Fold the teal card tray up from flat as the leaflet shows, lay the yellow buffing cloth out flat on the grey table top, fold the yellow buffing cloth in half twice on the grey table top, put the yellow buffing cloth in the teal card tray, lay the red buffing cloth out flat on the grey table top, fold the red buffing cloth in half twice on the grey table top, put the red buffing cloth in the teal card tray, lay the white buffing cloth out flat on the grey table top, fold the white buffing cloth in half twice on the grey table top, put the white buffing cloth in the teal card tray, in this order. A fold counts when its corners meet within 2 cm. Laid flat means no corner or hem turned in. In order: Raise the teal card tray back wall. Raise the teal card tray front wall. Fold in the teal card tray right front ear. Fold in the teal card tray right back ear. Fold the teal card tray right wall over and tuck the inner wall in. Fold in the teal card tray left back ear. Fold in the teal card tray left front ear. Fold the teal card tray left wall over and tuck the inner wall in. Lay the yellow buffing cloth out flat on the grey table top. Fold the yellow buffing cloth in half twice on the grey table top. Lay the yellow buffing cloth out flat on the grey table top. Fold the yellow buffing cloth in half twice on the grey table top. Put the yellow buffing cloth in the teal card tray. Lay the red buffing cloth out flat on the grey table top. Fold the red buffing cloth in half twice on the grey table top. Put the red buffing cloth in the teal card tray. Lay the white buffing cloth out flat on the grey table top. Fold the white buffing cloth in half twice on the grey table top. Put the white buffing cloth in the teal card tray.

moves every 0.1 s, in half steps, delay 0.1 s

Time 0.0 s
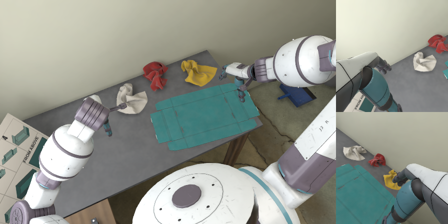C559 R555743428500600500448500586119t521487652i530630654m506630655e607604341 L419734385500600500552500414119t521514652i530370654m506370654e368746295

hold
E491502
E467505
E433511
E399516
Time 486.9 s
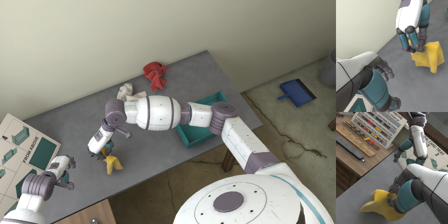C559 R414783368501600500417501445000t523552651i530570654m506570653e543751393 L379783344500600500511500401059t521482653i530403655m506402655e371725204

hold
hold
hold
hold
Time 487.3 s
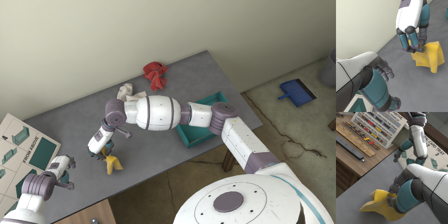C559 R414783368501600500417501445000t523552651i530570654m506570653e543751393 L379783344500600500511500401059t521482653i530403655m506402655e371725204

hold
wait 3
R509506505499500502500
R518512512497500505500
R530520521493500508500
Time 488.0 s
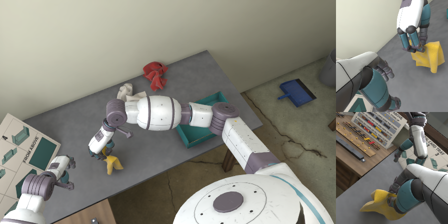C559 R415784369500600500417500445000t523552651i530570654m506570653e544751393 L379783344500600500511500401059t521482653i530403655m506402655e371725204

R538524527492500511500
R540528526491500513500
R540530526491500513500
R539530525491500513500
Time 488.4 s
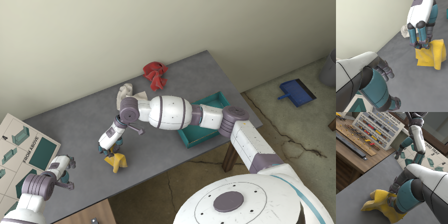C559 R422789374491599494417490445000t523552651i530570654m506570653e555758392 L379783344500600500511500401059t521482653i530403655m506402655e371725204

R538530527491500513500e559528491
R536532526491500513500m500495498
R537532529491500513500
R538532527491500513500t502518493
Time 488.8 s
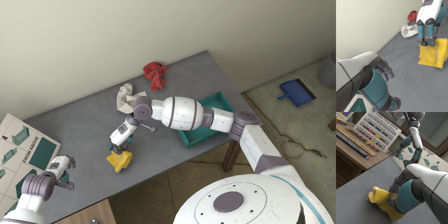C559 R430795379482598488419478446000t523552651i530570654m506570653e567764390 L379783344500600500511500401059t521482653i530403655m506402655e371725204

R537532525491500513500m501495498
R535530524491500513500
R536526522492500511500
R536524522494500511500
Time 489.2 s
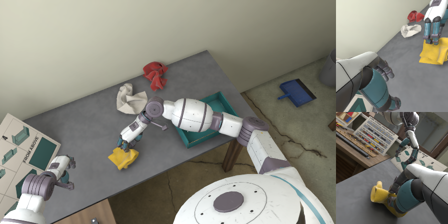C559 R438802385471594481422465448000t523552651i530570654m506570653e580772385 L379783344500600500511500401059t521482653i530403655m506402655e371725204

R534524521494500511500
R532522520492500511500e534516484
R532522520492500511500
R526516519493502508500
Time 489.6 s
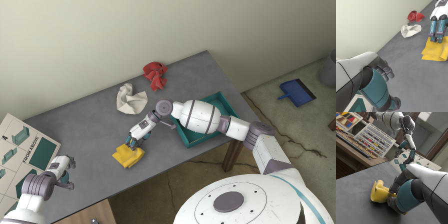C559 R444806388465591477425458450000t523552651i530570654m506570653e585775382 L379783344500600500511500401059t521482653i530403655m506402655e371725204

R518512512494500506500
R509504505498500504500
R504504502
R500500500
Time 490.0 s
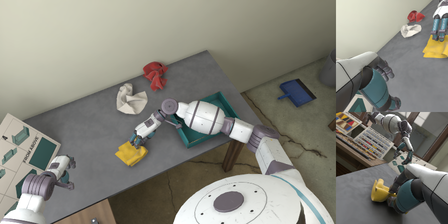C559 R447808390461588474426453451000t523552651i530570654m506570653e589778380 L379783344500600500511500401059t521482653i530403655m506402655e371725204

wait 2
Rt501512496i499489496m500496499
Rt499500500i499497499m500501500
R502500501t499488502i499506500m500507501
Rt499491502i500502501m500503501
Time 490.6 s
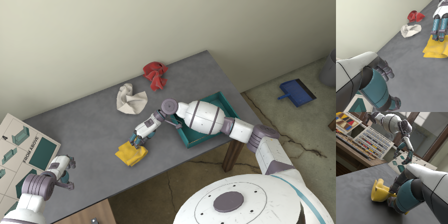C559 R448808390461588474426453451002t522549652i530571654m506572653e589777380 L379783344500600500511500401059t521482653i530403655m506402655e371725204

R506498506t499489502i500506501m500505501
R513494509t500496500i500502500m500502500
R522486514t500495500i500505500m500505500
R529480518t500499500i500501500m500501500
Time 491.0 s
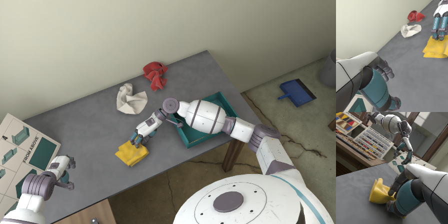C559 R449807392461588474426453451016t521540653i530576654m506576654e590777380 L379783344500600500511500401059t521482653i530403655m506402655e371725204

R534470521t500497500i500503500m500503500
R536462522t500494500i500506500m500505500
R531462522t500491500i500509500m500509500
R521468516t500490500i500509500m500509500e516480513
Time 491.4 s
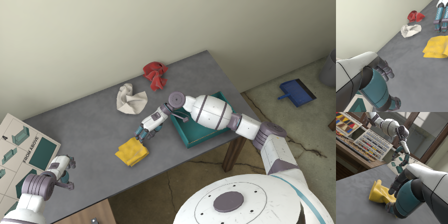C559 R457800396461588475426453451026t521535653i530581654m506581654e596774381 L379783344500600500511500401059t521482653i530403655m506402655e371725204

R510480510i500506500
Rm500503500
hold
hold
L511506513501504503500t500499500m500501500
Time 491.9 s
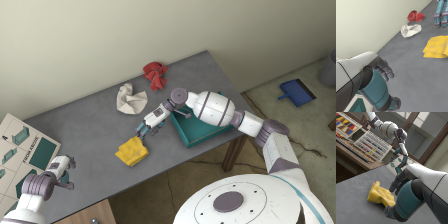C559 R459797398461588474426453451042t521527653i530589655m506589654e598772383 L379783344500600500511500401059t521482653i530403655m506402655e371725204

L526514528501508503500t500498500i500502500m500502500
L543522546501512503500t500497500m500501500
L553524558502516505500t501493499i500504499m500502499
L560526562502516505500t500498500i500502500m500502500
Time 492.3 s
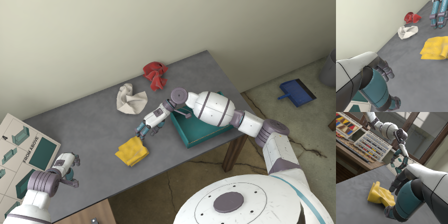C559 R459797398461588474426453451042t521527653i530589655m506589654e598772383 L384785349499600501506501400056t521480653i530404655m506404655e371730210

L561526560502516505500t500498500i500502500
L562528561502518505500t500501500i500500501e506538569
L562528561502518505500t500498500i500502500m500503500
L563528559502518505500t500497500i500502500m500502500
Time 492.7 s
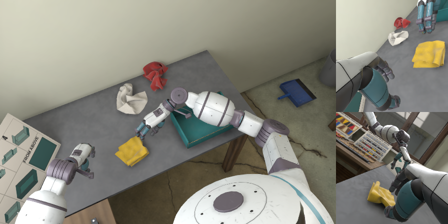C559 R459797398461589474426453451042t521527653i530589655m506589654e598771383 L396791362495600502494501400051t522477653i530407655m506405655e372739224

L562530558502516505500t499500500
L559526559502516505500t500501500
L560526562502518505500t500496500i500503500m500502500
L559528559503518506500t500499500i500501500e516528568
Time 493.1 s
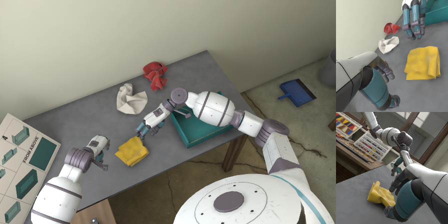C559 R459797398461588474426453451042t521527653i530589655m506589654e598771383 L409797375492600503481501402048t521476653i530409655m506407655e375748239

L555532553503516504500m500501500
L540534540501510503500t500494499i500505499m500503499
R500498500 L523534524502506501500t500499500i500501500m499502500
L510532510t500499500i500501500
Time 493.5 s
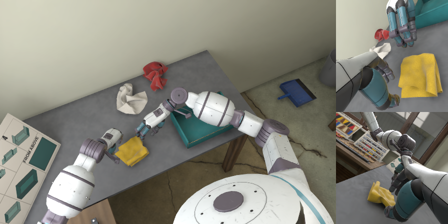C559 R459797398461588474426453451042t521527653i530589655m506589654e598772383 L420803386489599505470501405042t521473653i530411654m506410654e378753252

L504526502t500495500i500503500m500502500
Lt500501500i500499500m500501500
L500506500
Lt500503500m500499500
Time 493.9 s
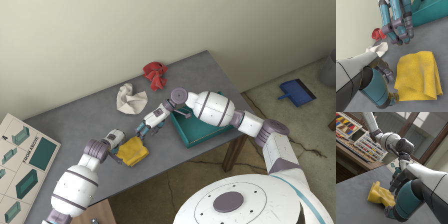C559 R459797398461588474426453451042t521527653i530589655m506589654e598772383 L421809387489599506469502405036t522470653i530414654m506412654e380756253

hold
L501502498t500499500i500501500m500501500
L500506496503502499500t500498500
L501510494505504498500t500499500m500501500
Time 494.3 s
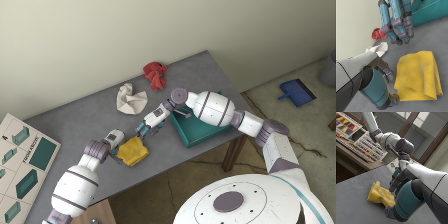C559 R459797398461588474426453451042t521527653i530589655m506589654e598772383 L421809387489599506469502405040t521472653i530412654m506412654e380756253

L500508496t500499500i500501500
L500502500503502499500t500501500
hold
hold
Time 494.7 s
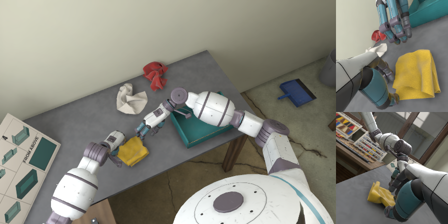C559 R459797398461588474426453451042t521527653i530589655m506589654e598772383 L421810387490599509467505406039t521472653i530413654m506413654e380757251

hold
L500502500
L500506500
L500508500
L500506500
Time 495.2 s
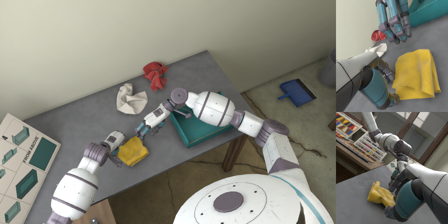C559 R459797398461588474426453451042t521527653i530589655m506589654e598772383 L421811387490599509467505406039t521472653i530413654m506413654e380757251

L498508499
Lt500499501
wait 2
L499508502
hold
Lt500498500i500501500m500502500
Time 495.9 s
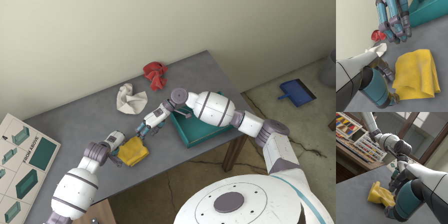C559 R459797398461588474426453451042t521527653i530589655m506589654e598772383 L422811387490599508467505406039t521472654i530413654m506413654e380757251

L499508502502502501500t500496499m500501500
L500506504t501492498i500503499m500502499
L500506504502502501500t501486497i500507499m500503499
L502504505t502482496i500510498m500505499
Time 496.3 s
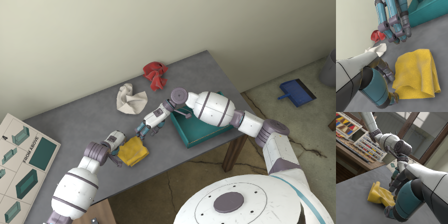C559 R459797398461588474426453451042t521527653i530589655m506589654e598772383 L422811388489599509466505406032t521467652i530415654m506415654e380757251

L502504505t502480494i500512497m500506498
L502502505t501484495i500510497m500507498
L502502505501502498500t500492498i500506499m500505499
L502504505t499503502i500499501m500501501
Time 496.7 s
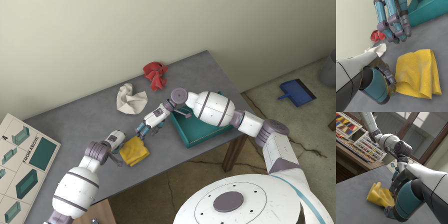C559 R459797398461588474426453451042t521527653i530589655m506589654e598772383 L422812389489599509466505406001t523447647i530427651m506422652e380758252

L502506505t499507504i500498502
L503506504502500501500t500504502i500499501m500501501
L502508505t500498500i500501501m500503500
L500508504500502500500t501494498i500504499m500505499
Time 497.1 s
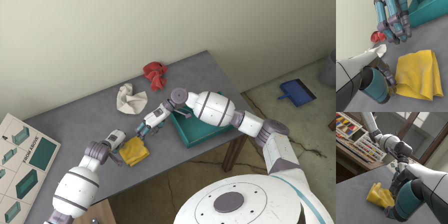C559 R459797398461588474426453451042t521527653i530589655m506589654e598772383 L422812390490599510465506406004t522450650i530429652m506423653e381758253

L500506504t501491497i500505499m500505499
L501506503t501490497i500506498m500504499
L501506503500500500500t502488496i499507498m500503499
Lt502489496
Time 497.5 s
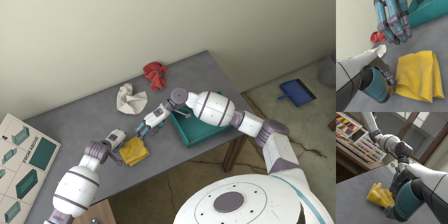C559 R459797398461588474426453451042t521527653i530589655m506589654e598772383 L422812390490599511464507407000t522447649i530431652m506430651e381758253

Lt502491497i499506498m500501500
Lt502493498i500505499
Lt502494499i500504499m500500501
Lt501496499
L500500500500500500500i500503500
Lt501500500i500501500m500499501
L502498501t500507502i500497501m500496502
L502494501t500514503i500492502m500492502
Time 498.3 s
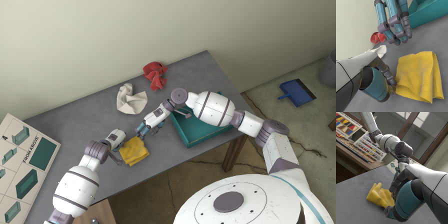C559 R459797398461588474426453451042t521527653i530589655m506589654e598772383 L422811391490599511464507407000t521448650i530431653m506429653e381758253

L499492502t500510503i500495502m500496501
L499492502t500509502i500494501m500496501
L500490500t500503500i500499500m500499500
L500486500t500504500i500496500m500496500
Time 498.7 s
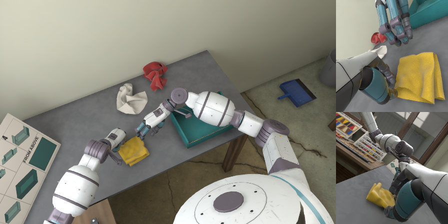C559 R459797398461588474426453451042t521527653i530589655m506589654e598772383 L422810391490599511464507407015t521460653i530424655m506424655e381758254

L498484499t500507500i500493500m500494500
L498484499t500509500i500491500m500491500
L496484498
L495482497
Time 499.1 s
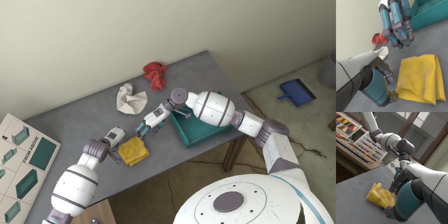C559 R459797398461588474426453451042t521527653i530589655m506589654e598772383 L422807391490599511464507407030t521467653i530416655m506417655e380756254

L491478495t501500500i500501500m500501500
L489476492t500503500i500498500m500498500
L483476486
L471476473497498496500t500502500
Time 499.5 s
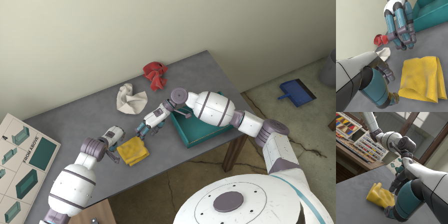C559 R459797398461588474426453451042t521527653i530589655m506589654e598772383 L420802389490599511464507407038t521471653i530413655m506413655e378754252

L459478462495496493500
L449478452491496491500
L442478448490496493500
L442478448490496493500e481460451
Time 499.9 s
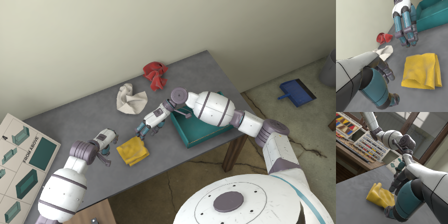C559 R459797398461588474426453451042t521527653i530589655m506589654e598772383 L413798382494600508466505406040t521472653i530412655m506411655e376750245

L446480448491496491500
L455480457492496493500
L467488468494498494500
L483492486
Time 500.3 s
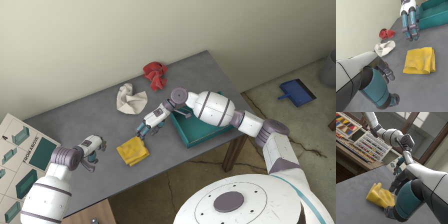C559 R459797398461588474426453451042t521527653i530589655m506589654e598771383 L401793370499600501469501405040t521472653i530412655m506411655e372742234

hold
hold
hold
hold
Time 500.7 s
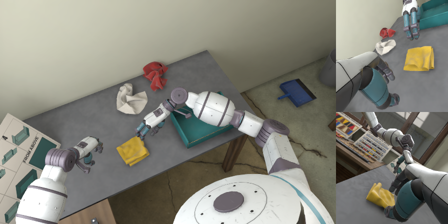C559 R459797398461588474426453451042t521527653i530589655m506589654e598771383 L400793369500600501469501405040t521472653i530412655m506411655e372741233

R504498502 L507504504500506500500
R507496504 L517508511500514500500
R510494507 L530512521500522500500
R511492508 L536514526500530500500
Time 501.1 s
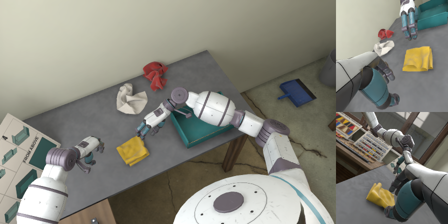C559 R459796398461588474426453451042t521527653i530589655m506589654e599771383 L402793370500600501465501406040t521472653i530412655m506411655e372742235

R515490510 L539516528501532498500
R516490509 L539516528501532498500
R516490509 L540516526501532498500
R516490509 L540512526501532498500
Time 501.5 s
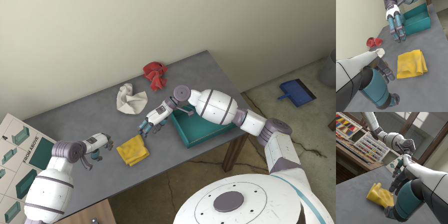C559 R462794400461588474426453451042t521527653i530589655m506589654e601770383 L409797376501600501445501416040t521472653i530412655m506411655e374746244

R513490509 L540512526501532498500e511510551
R511490508 L539512528501532498500
R513490509 L539514528501534498500
R514490508 L538514527501532498500
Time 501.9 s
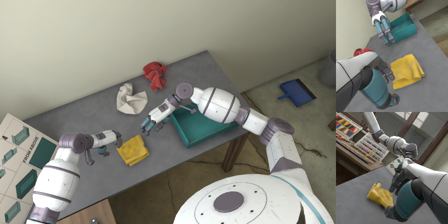C559 R465792402461588474426453451042t521526653i530589655m506589654e603769383 L418799381502600501427503432040t521472653i530412655m506411655e377749255

R511492506 L531520522500524500500
R507496504 L524526518500516500500
R503498504 L517534511500508500500
L512538507
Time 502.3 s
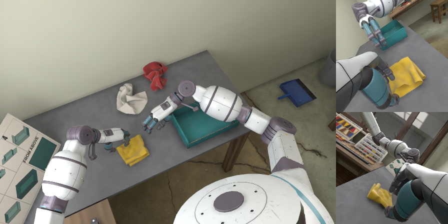C559 R467791403461588474426453451042t521526653i530589655m506589654e604768384 L425804387503600502415504447040t521472653i530412655m506411655e382754266

L505534503
L504524502
L502514501
hold
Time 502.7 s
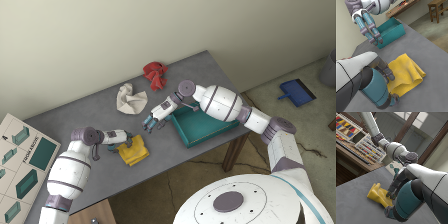C559 R467791403461588474426453451042t521527653i530589655m506589654e604768384 L426810387503600501415504448040t521472653i530412655m506411655e383756266

hold
hold
hold
hold
L500502500
hold
L500504500
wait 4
R500500500 L498504499t500498500i500502500m500501500
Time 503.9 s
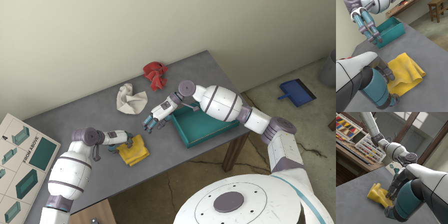C559 R467791403461588474426453451042t521526653i530589655m506589654e604768384 L427811387503600501415503447040t521472653i530412655m506412654e383756266

L496504498t500494499i500504499
L496504498t501490498i500507498m500503499
L496504498t501488498i500507499m500504499
L496502498t501486497i500508498m500506499
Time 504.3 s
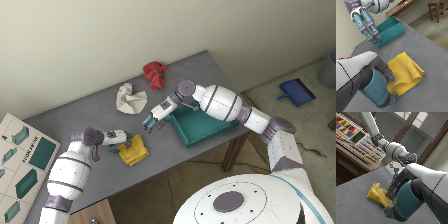C559 R467791403461588474426453451042t521526653i530589655m506589654e604768384 L426811387503600502415504447026t522463652i530419653m506414654e383756266

L496502498t501485496i500509498m500506499
L496502498t501489497i500508498m500506499
L496502498t500495499
Li500502500m500503500
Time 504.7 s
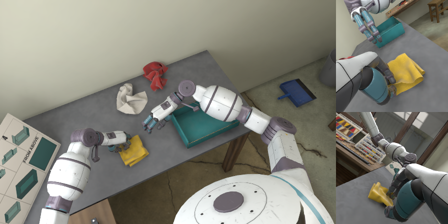C559 R467791403461588474426453451042t521526653i530589655m506589654e604768384 L425811387503600502415504447005t523450648i530427651m506421652e383757265

L498502499t499502502i500500501
Lt499504502i500499501
L498502499t499505502i500498501m500500501
Lt500505502
